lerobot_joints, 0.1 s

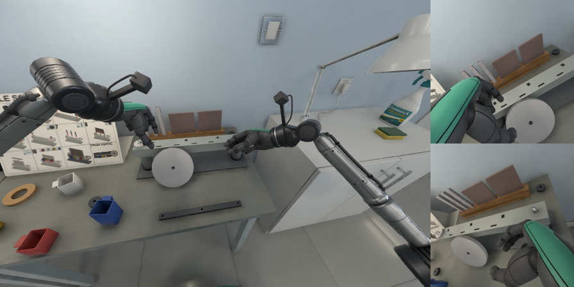R joints 31 48 -15 117 77 -65 70, 508 -116 168, -13 88 -45, 91 -7 -41, 34, tips 15 23 125, 24 71 126, 6 72 125, -10 40 66, -22 39 60. L joints 70 48 -45 120 55 -88 59, 527 117 222, 0 -23 -97, -100 2 -1, 33, tips 15 -14 125, 15 -81 125, 6 -43 75, -9 -40 66, -21 -39 59. Torso joints 181. Base. Head -8 30. Camera 179 -12 492, 74 -12 -67, -14 -99 3
{"right_j1.pos": 30.6, "right_j2.pos": 47.9, "right_j3.pos": -15.3, "right_j4.pos": 116.8, "right_j5.pos": 77.1, "right_j6.pos": -64.7, "right_j7.pos": 69.8, "right_grip.pos": 35, "right_thumb_x.pos": 15.0, "right_thumb_y.pos": 22.6, "right_thumb_z.pos": 124.5, "right_index_x.pos": 23.6, "right_index_y.pos": 71.5, "right_index_z.pos": 125.9, "right_middle_x.pos": 6.2, "right_middle_y.pos": 71.6, "right_middle_z.pos": 124.8, "right_ring_x.pos": -10.0, "right_ring_y.pos": 39.9, "right_ring_z.pos": 66.4, "right_little_x.pos": -21.6, "right_little_y.pos": 39.4, "right_little_z.pos": 60.1, "left_j1.pos": 70.3, "left_j2.pos": 47.6, "left_j3.pos": -44.9, "left_j4.pos": 120.4, "left_j5.pos": 54.8, "left_j6.pos": -87.7, "left_j7.pos": 59.4, "left_grip.pos": 35, "left_thumb_x.pos": 15.3, "left_thumb_y.pos": -13.5, "left_thumb_z.pos": 124.5, "left_index_x.pos": 15.1, "left_index_y.pos": -80.5, "left_index_z.pos": 125.4, "left_middle_x.pos": 6.0, "left_middle_y.pos": -43.5, "left_middle_z.pos": 74.7, "left_ring_x.pos": -9.5, "left_ring_y.pos": -40.1, "left_ring_z.pos": 66.0, "left_little_x.pos": -21.0, "left_little_y.pos": -38.7, "left_little_z.pos": 59.3, "t1.pos": 181.1, "forward.pos": 0.0, "left.pos": 0.0, "turn_left.pos": 0.0, "pan.pos": -8.0, "tilt.pos": 30.0}

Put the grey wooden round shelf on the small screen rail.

{"right_j1.pos": 27.0, "right_j2.pos": 45.4, "right_j3.pos": -15.2, "right_j4.pos": 116.5, "right_j5.pos": 77.0, "right_j6.pos": -61.0, "right_j7.pos": 71.6, "right_grip.pos": 35, "right_thumb_x.pos": 15.2, "right_thumb_y.pos": 22.5, "right_thumb_z.pos": 123.8, "right_index_x.pos": 23.6, "right_index_y.pos": 71.5, "right_index_z.pos": 125.9, "right_middle_x.pos": 6.2, "right_middle_y.pos": 71.8, "right_middle_z.pos": 124.8, "right_ring_x.pos": -10.0, "right_ring_y.pos": 39.9, "right_ring_z.pos": 66.5, "right_little_x.pos": -21.5, "right_little_y.pos": 39.4, "right_little_z.pos": 60.2, "left_j1.pos": 68.1, "left_j2.pos": 53.2, "left_j3.pos": -42.3, "left_j4.pos": 122.7, "left_j5.pos": 57.5, "left_j6.pos": -86.8, "left_j7.pos": 56.9, "left_grip.pos": 35, "left_thumb_x.pos": 15.8, "left_thumb_y.pos": -13.5, "left_thumb_z.pos": 124.5, "left_index_x.pos": 15.2, "left_index_y.pos": -80.7, "left_index_z.pos": 125.5, "left_middle_x.pos": 5.3, "left_middle_y.pos": -43.5, "left_middle_z.pos": 74.2, "left_ring_x.pos": -9.5, "left_ring_y.pos": -40.1, "left_ring_z.pos": 66.0, "left_little_x.pos": -20.8, "left_little_y.pos": -38.6, "left_little_z.pos": 59.3, "t1.pos": 181.1, "forward.pos": 0.0, "left.pos": 0.0, "turn_left.pos": 0.0, "pan.pos": -7.9, "tilt.pos": 30.0}
